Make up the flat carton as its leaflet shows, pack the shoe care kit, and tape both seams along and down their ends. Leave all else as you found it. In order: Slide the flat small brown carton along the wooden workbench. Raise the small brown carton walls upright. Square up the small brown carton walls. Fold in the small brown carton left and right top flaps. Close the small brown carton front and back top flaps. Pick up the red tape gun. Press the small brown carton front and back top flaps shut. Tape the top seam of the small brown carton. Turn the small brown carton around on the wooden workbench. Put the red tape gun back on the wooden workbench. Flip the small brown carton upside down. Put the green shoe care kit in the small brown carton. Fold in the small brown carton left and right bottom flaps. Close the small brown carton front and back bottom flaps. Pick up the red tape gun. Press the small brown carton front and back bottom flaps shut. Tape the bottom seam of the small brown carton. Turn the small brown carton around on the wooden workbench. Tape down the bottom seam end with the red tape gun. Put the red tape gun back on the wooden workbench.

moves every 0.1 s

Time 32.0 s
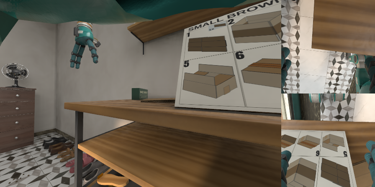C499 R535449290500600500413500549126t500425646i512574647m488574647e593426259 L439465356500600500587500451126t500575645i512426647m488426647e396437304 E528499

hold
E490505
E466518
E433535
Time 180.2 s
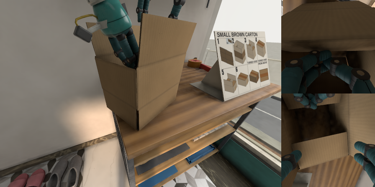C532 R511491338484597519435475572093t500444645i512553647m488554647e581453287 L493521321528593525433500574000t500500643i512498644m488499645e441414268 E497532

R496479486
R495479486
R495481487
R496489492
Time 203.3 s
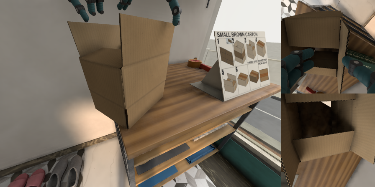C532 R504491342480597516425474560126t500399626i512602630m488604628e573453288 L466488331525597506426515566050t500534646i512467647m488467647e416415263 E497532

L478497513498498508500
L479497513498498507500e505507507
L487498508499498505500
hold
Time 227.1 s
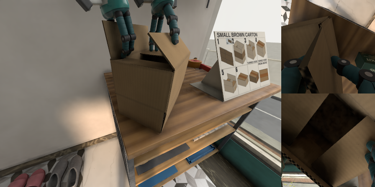C532 R518509339506598479479522595126t500421642i512574646m488574647e557453290 L488513330517599502433510573000t500512644i512494646m488500644e434426275 E497532

R498503502505508502500t500509503 Li500517491m500515491
R498501501502505501500t500509503 L502499499
Rt500510503m500499500
Rm500499500
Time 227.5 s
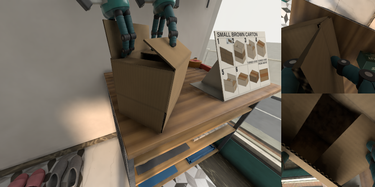C532 R519509339504598482485518597126t500423643i512574646m488575646e561452290 L488513330517598502435510575000t500511644i512493646m488500644e434427275 E497532

Rt500509503
R500500501505506501500 L503499498500500500500
R502500502509510501500t500509503 L502499498500499500500
R502500502510513501500i500499500m500499501 L503499498500498500500
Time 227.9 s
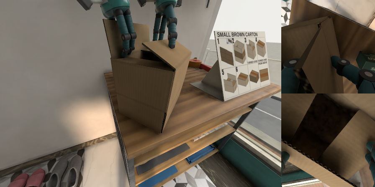C532 R520509340502599489493511599126t500424643i512574646m488574646e566451289 L488513330517599502433510574000t500511644i512493646m488500644e434426275 E497532

R502501503510515501500m500498501 L502500498500497500500
R502502503511516501500t500509504 L502500498500497500500t500475485i500518491m500514492
R503502502511516500500 L502500499499497500500
R505503500509516500500i500501500 L502500499499497500500
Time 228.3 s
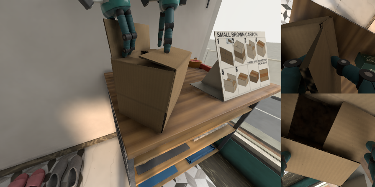C532 R521509340501600503514497599126t500426644i512573646m488573647e574448288 L489513329517599502429510570000t500511644i512494646m488499645e435426275 E497532

R507503499507517499500 L501500499500497500500
R508503498506518499500e511492495 L501500499500496500500
R508503497506517499500 L500500499500496500500
R506502497505512499500t500505501
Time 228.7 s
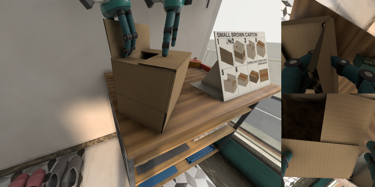C532 R524510339504600509536490593126t500428645i512574646m488573647e578446286 L489513329517599504426510566000t500511644i512494646m488498645e435425274 E497532

Rt500504501
Rt500503500
hold
Rt500502500
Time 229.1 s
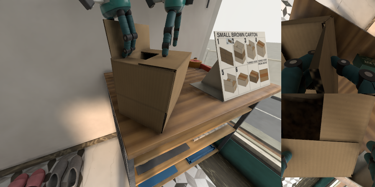C532 R525510339504599509538490592126t500427644i512574646m488573647e579445285 L489513329517599503426510566000t500511644i512494646m488498645e435425274 E497532

R499502503t500502501 L499500502
R497502505t500501501 L497500504
R496502507501501499500 L496500506
R495502508 L495500507
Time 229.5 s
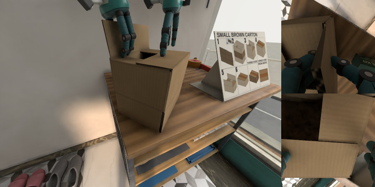C532 R523510341504599509538490592126t500424644i512574646m488573647e577446286 L487513331517599503426510566000t500511644i512494646m488498645e435426275 E497532

R495502507t500503501 L495500506
R496503506 L496499505
R498504504 L498499504
R499506502
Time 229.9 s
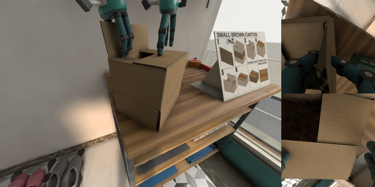C532 R522510343504600509538490592126t500423643i512574646m488573647e574447287 L486513333517599503426510566000t500511644i512495646m488498645e434427276 E497532

hold
Rt500505502
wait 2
Rt500506503 Lt500484492i500511495m500510495
Lt500497499i500502499m500502499
R500505501 Lt500501500i500499500m500499500
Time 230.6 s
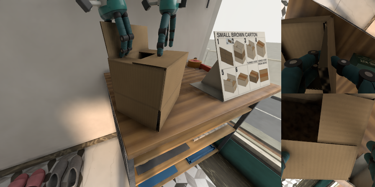C532 R522511343504600508538491592126t500424643i512574646m488573647e574447287 L486513333517599503426510566000t500512644i512494646m488497645e434427276 E497532

L500499500t500502500i500497500m500498500
Lt500503499i500496500m500497500
Rt500507502 Lt500506499i500490500m500491500
Lt500517500i500479500m500480501
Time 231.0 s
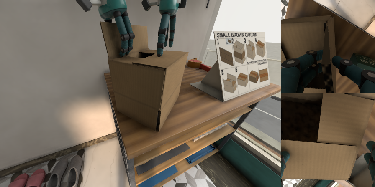C532 R522511343504600508538491592126t500424643i512574646m488573647e574448287 L486513333517599504426510566007t500516644i512491645m488494645e434427276 E497532

Lt500514501i500477500m500481501
R500505501 Lt500507501i500479500m500486501
Rt500506503 Lt500500501i500486501
hold
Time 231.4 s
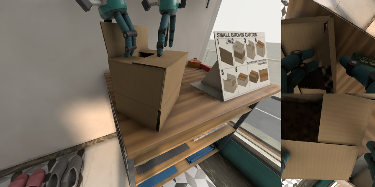C532 R522511343504600508538491592126t500424643i512574646m488573647e574448287 L486513333517599503426510566040t500528645i512467645m488475646e434427276 E497532

Rt500507503 L500499501i500497501
L500496500500499500500i500500501
L499489498500497500500i500502501
L497483496500495500500i500506500
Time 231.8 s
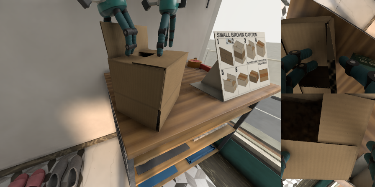C532 R522511343504600508538491592126t500424644i512574646m488573647e574448287 L486511332517599504425510565041t500527645i512465647m488474646e434426275 E497532

L497481495500494500500i500508500
L498482495500494500500e499483490
L498482495500494500500i500504500
Rt500506502 L497482496500494500500
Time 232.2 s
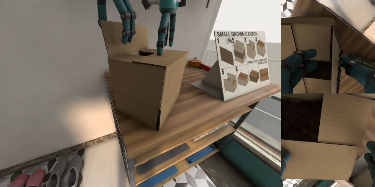C532 R522510343503600508538492592126t500424644i512574646m488573647e574447288 L485502330516599505419510558037t500527645i512473647m488474646e433418271 E497532

L497480496500494500500
L498485496500495500500
L499493498
hold
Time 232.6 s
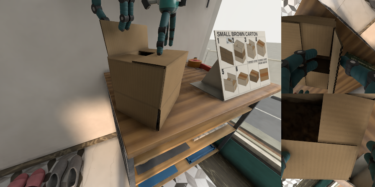C532 R522510343504600508538491592126t500424644i512574646m488573647e574447288 L484496328516598507415510552037t500527645i512473647m488474646e432414268 E497532

hold
Rt500506503 L500500501
L501500500
L505500497
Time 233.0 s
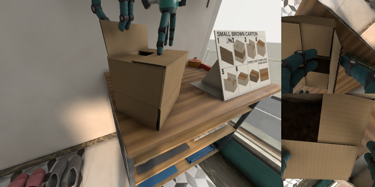C532 R522510343504600508538491592126t500424644i512574646m488573647e574447288 L484496328516598507415510552037t500527645i512473647m488474646e432414268 E497532

L508500495
Rt500506502 L510499495
L512499494
L513501493
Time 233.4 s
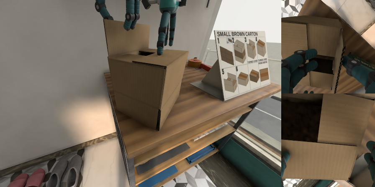C532 R522510343504600508538491592126t500424644i512574646m488573647e574447288 L488495325516599507415510552040t500531646i512473647m488474646e434413267 E497532

L513502493
Rt500505502 L513504493t500496499
L513505493t500495499
L513507493t500494499
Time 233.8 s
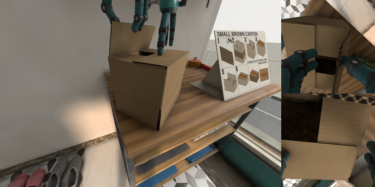C532 R522510343504600508538491592126t500424644i512574646m488573647e574447288 L493497323516599507415510552041t500531646i512473647m488474646e437412267 E497532

L513508493t500493499
L513510494t500492499
L512511494
L511512495t500492498
